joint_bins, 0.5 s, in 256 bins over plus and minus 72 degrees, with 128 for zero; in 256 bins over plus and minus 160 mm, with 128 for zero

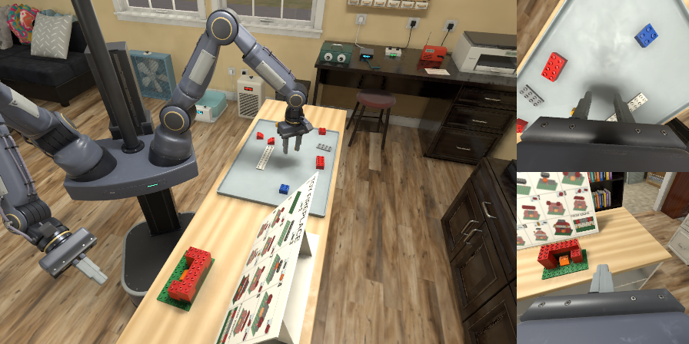R joints -19 41 -20 108 -66 -32 32, 578 -45 127, 61 59 -53, 69 -72 0, 0. L joints 69 13 0 99 -9 49 -59, 194 595 97, 0 0 -100, 9 -100 0, 41. Torso joints 530. Base. Camera 1012 210 765, -72 22 -66, 29 96 0

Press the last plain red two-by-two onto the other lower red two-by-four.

128 128 128 128 128 128 128 3 152 144 131 97 136 141 84 94 128 128 128 128
